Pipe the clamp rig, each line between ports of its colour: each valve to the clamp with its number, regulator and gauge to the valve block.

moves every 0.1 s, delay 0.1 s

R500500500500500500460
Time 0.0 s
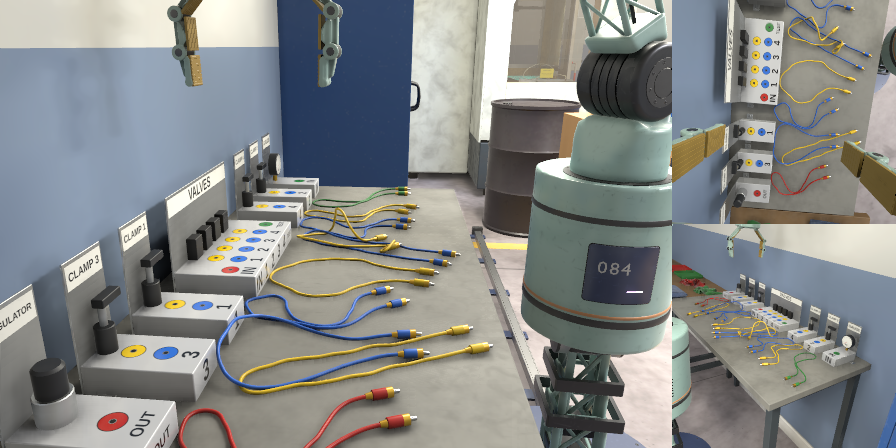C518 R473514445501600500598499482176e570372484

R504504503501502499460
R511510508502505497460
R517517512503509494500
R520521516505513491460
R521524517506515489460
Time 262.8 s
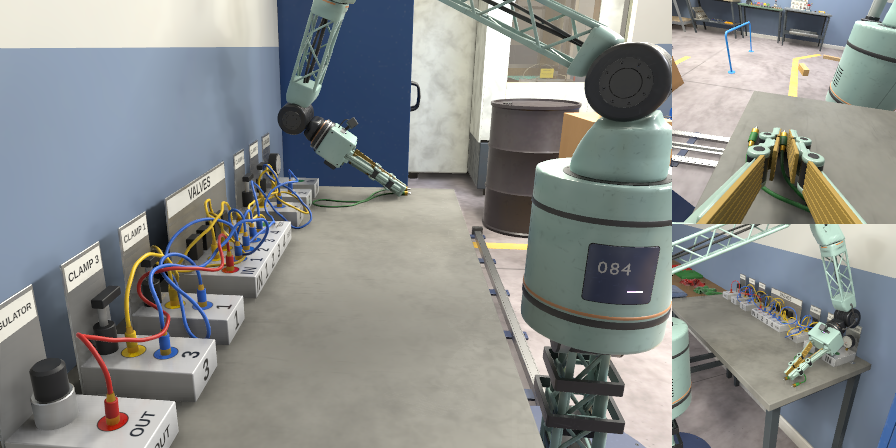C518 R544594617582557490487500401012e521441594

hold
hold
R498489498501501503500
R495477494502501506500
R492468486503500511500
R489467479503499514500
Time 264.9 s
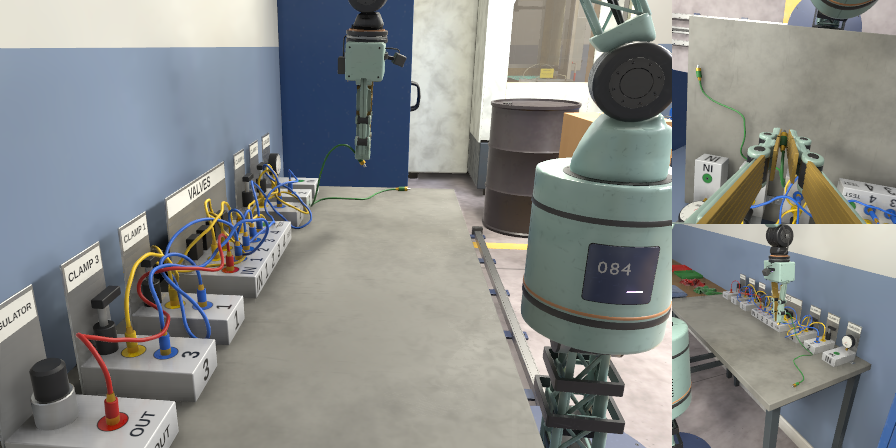C518 R515557563495599509486508401012e575369535

R468499455498498520500
R465502454498499519500
R464506452498499518500
R460510448498499517500
R458511455498498516500
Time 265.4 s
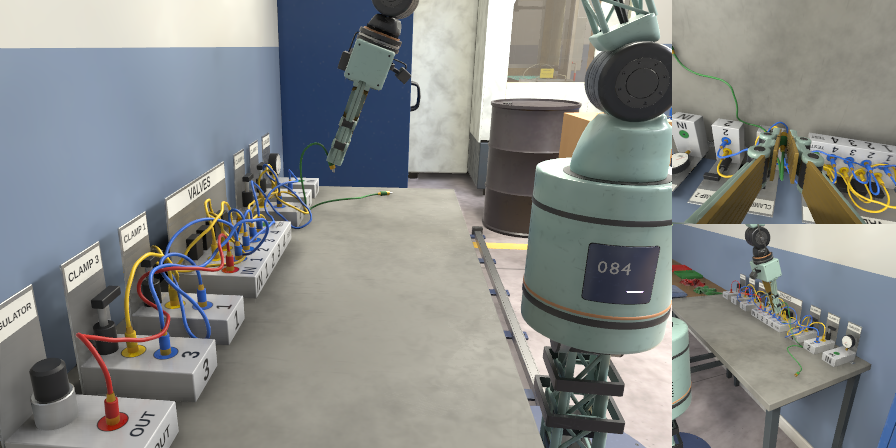C518 R499556542463593508486503401012e574368525

R456516466497499515500
R453522474498499514500
R456527484498500511500
R464530491498500507500
R474530497
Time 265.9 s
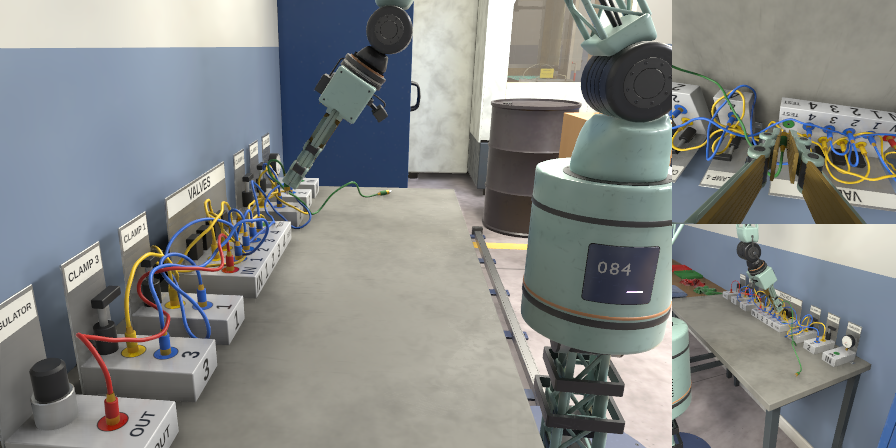C518 R479563525445583507487499401012e551380517

R482527501
R489521502500499501500
R494515502
R497509501
hold
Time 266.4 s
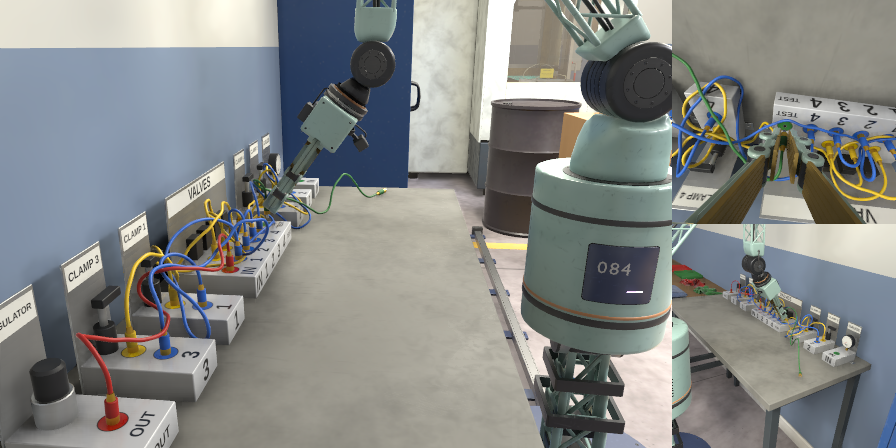C518 R468577525441581506487498401012e535392518

hold
hold
hold
hold
hold
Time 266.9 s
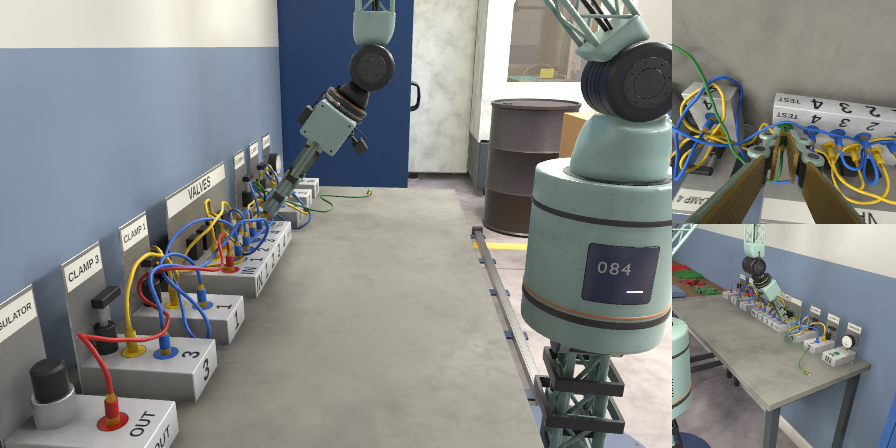C518 R468577525441580506487498401012e534393518

hold
hold
hold
hold
hold
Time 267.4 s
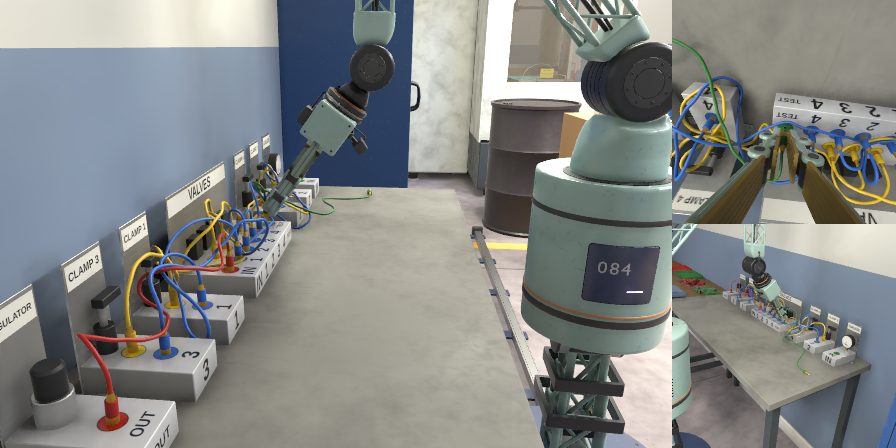C518 R468577525441581506487498401012e534393518

hold
hold
R499502499501500500500
R499505499502500500500
R498506499
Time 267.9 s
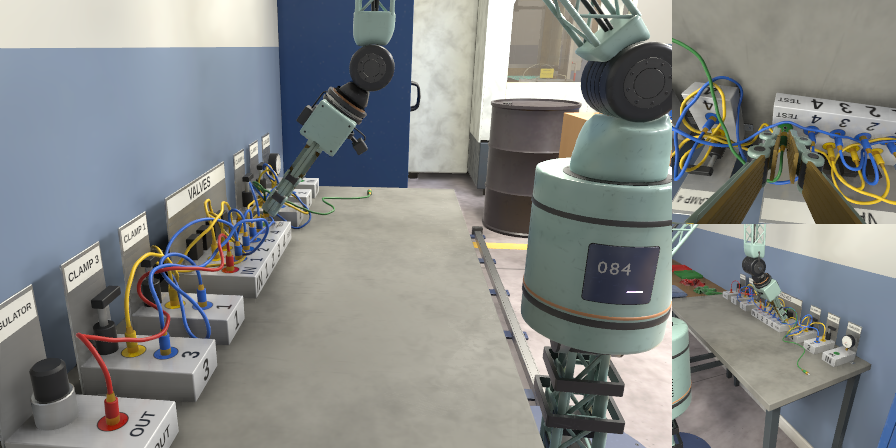C518 R468578525441581506487498401012e534393518

R499506499
R500505499
R500506499
R500507499500500500500
R500508499
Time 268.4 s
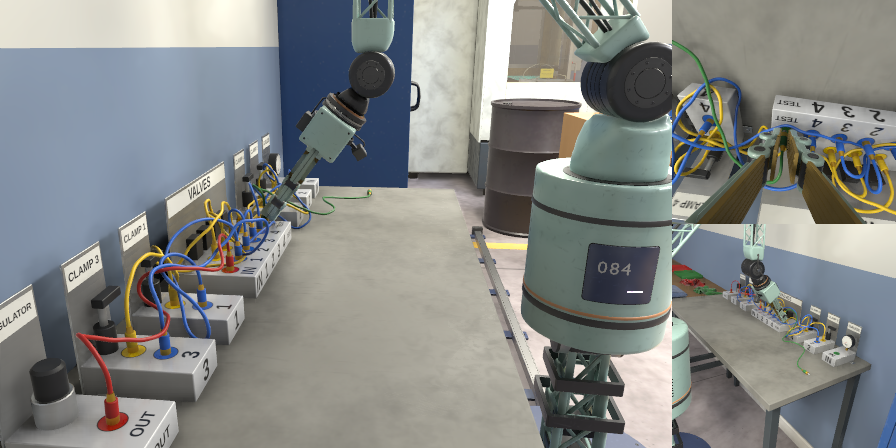C518 R467580524440580507487500401012e531396517

R500509499
R500510500
hold
R500500500500500500500
R500500500500500499500
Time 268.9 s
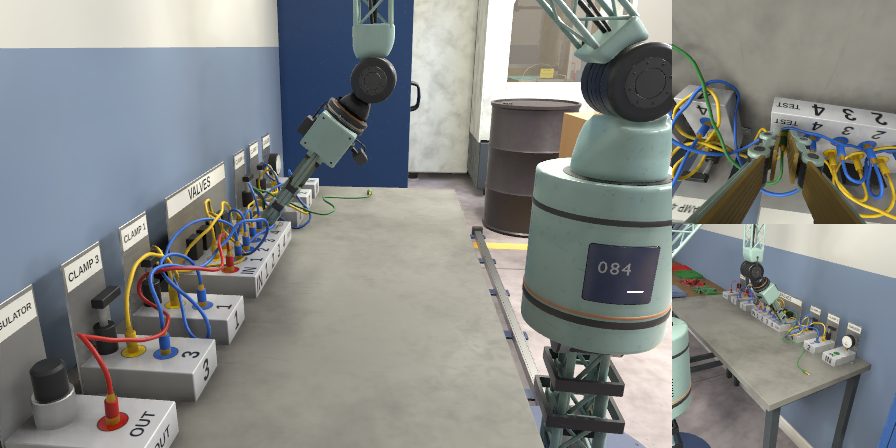C518 R467582524439579508487500401012e529398517

hold
hold
hold
hold
R500500499500500498514
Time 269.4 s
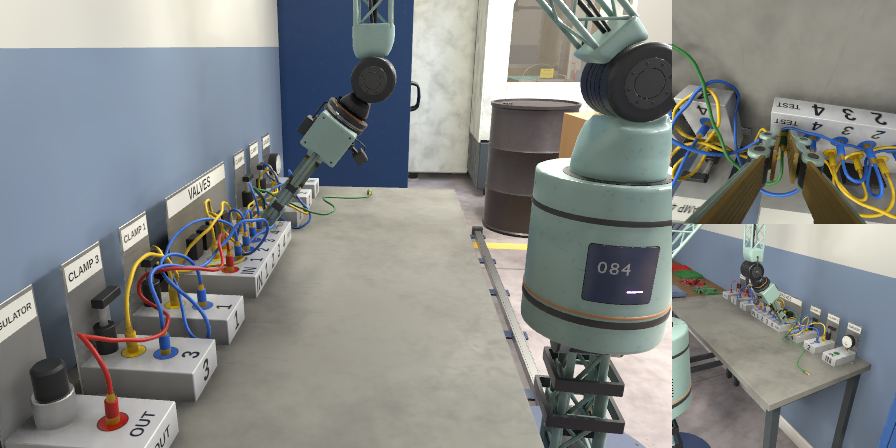C518 R467582524439579507487499401012e529397517

R500500499500500499512
R501500500
hold
hold
hold
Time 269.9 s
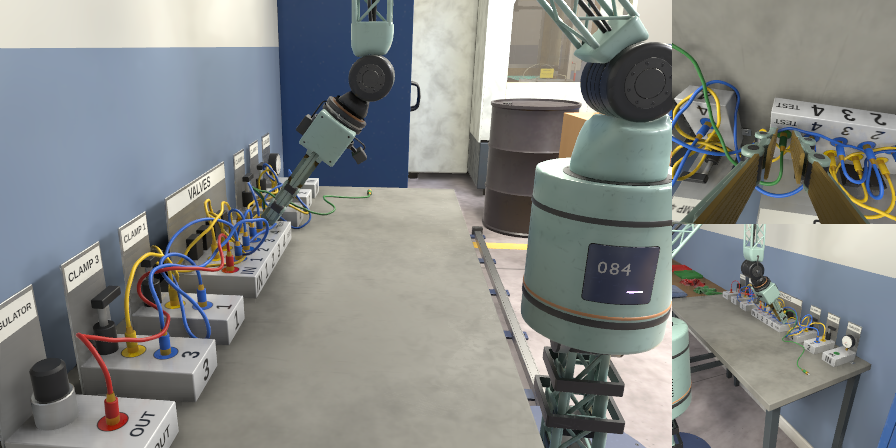C518 R468582524441580508487500401024e530397516

hold
hold
R507490499
R514477499500499500500
R521463499499498499500
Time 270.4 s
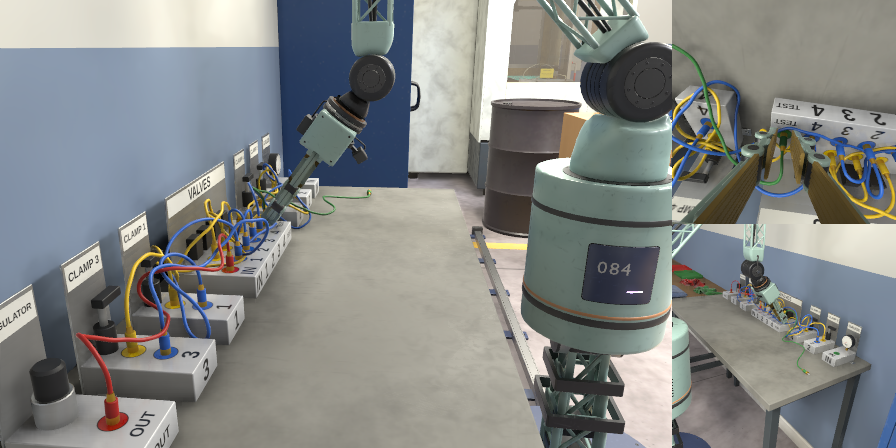C518 R468582524441580508487500401024e531396516

R523458502499496498500
R525457512500493496500
R527460523502490493500
R524473537504489489500
R522484546506490487500
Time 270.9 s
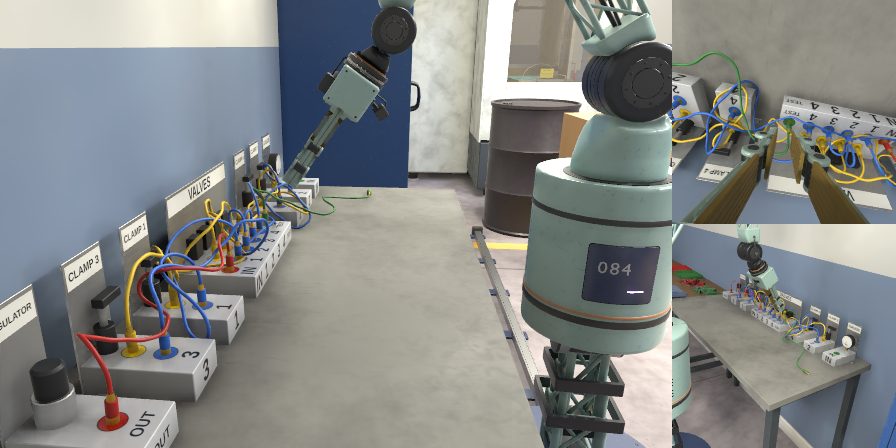C518 R481560528444583503496501400024e558376521

R519494548507491486500
R517498543509491487500
R516499539510491487500
R515500537511492487500
R513498536511492487500
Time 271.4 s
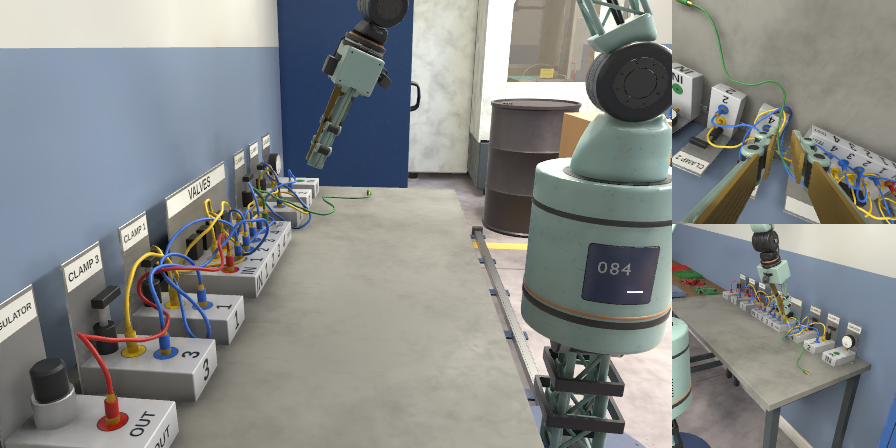C518 R491557549462592505516512402024e570371531

R512498535511491487500
R511498535512491486500
R512501534513491486500
R510503532514491486500
R511503530514491487500
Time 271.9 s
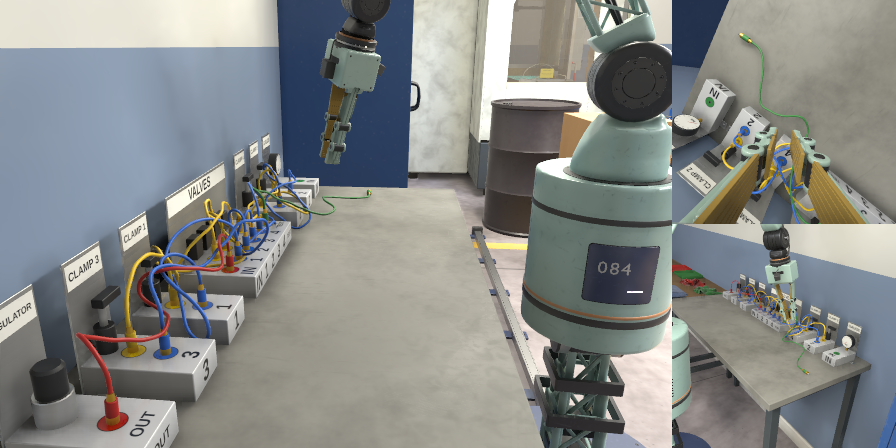C518 R498559566481597517536523410024e568372534

R511504528515491487529
R511505527515490487500
R510506526515490486500
R511506525514491486500
R511506525514491487500
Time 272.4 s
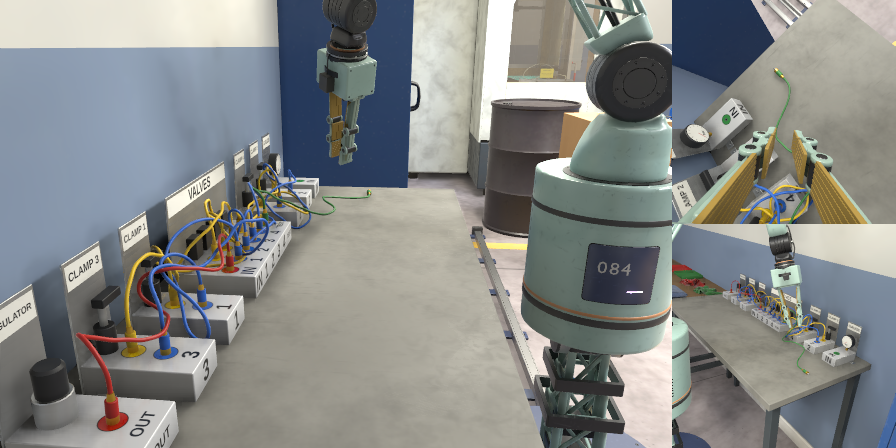C518 R505562580497593536558530424035e559377535

R511507525514491487500
R511508525514490486500
R511510524514490486500
R511511524514490487500
R511513525514490487500
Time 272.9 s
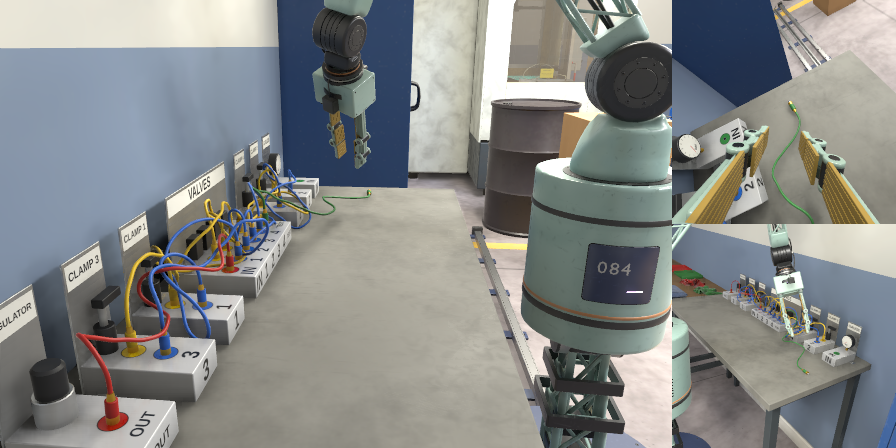C518 R511566593510583555576529442053e546385535

R511514525514490486500
R512514523513490486500
R512515521512489486500
R512516520512489486500
R511518520511489487500
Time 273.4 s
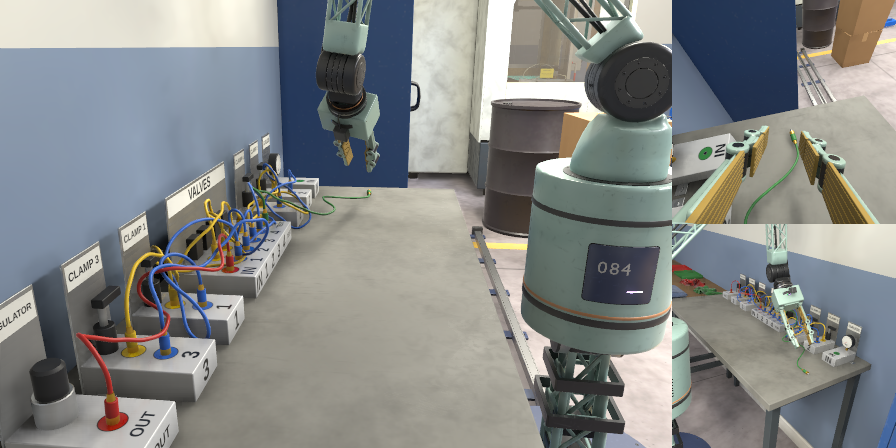C518 R518573605516567572591518463053e529400538

R511519518510489488500
R511518516509490489500
R508517512507492491500
R507514509505495493500
R505510506
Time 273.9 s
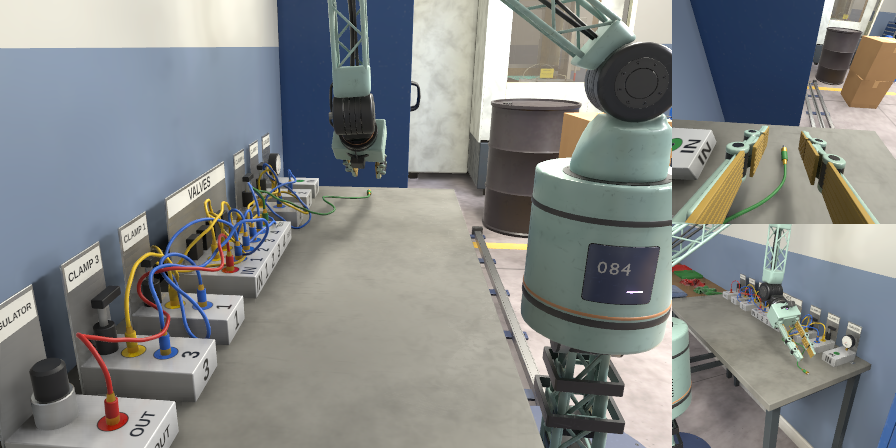C518 R523581614515552584598503481053e514418542

R503507504501499498500
hold
hold
hold
hold
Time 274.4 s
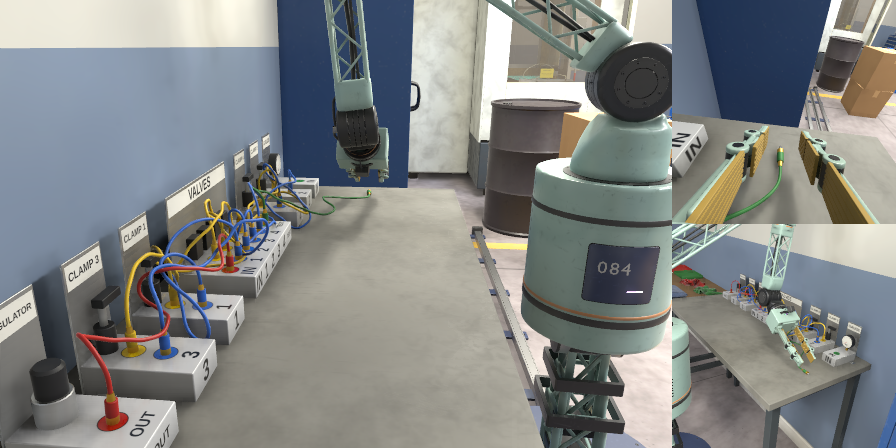C518 R525584616515550585599500483053e510423544

R501509499500497500473
R501518497500494500500
R500522496500494500500
R500518496500496500500
R500513498
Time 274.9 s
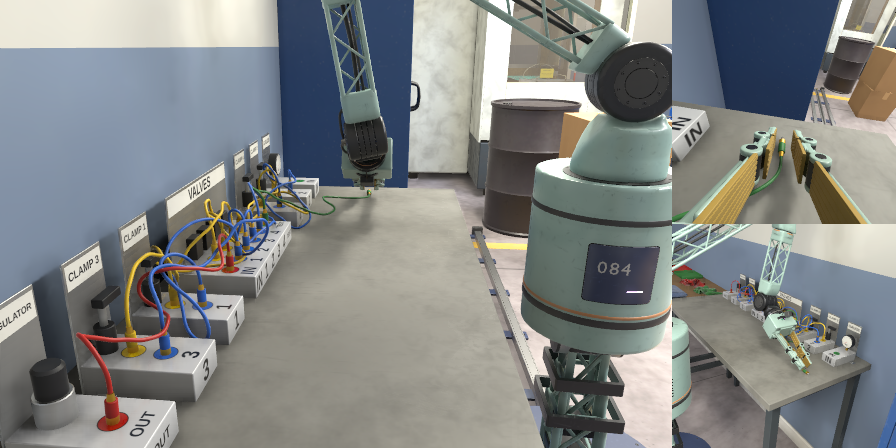C518 R525591615509550586599500489026e506430545

R499509500
hold
hold
hold
R500500500500500500474
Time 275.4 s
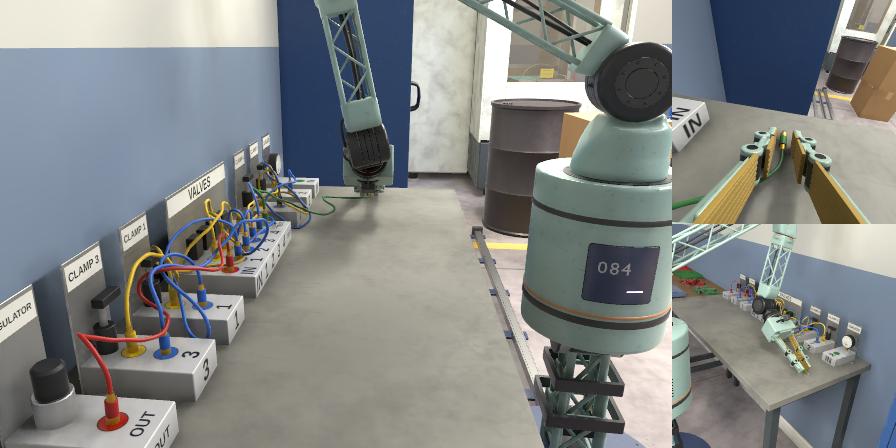C518 R525594614509550586600500490026e503434545

hold
hold
hold
hold
hold
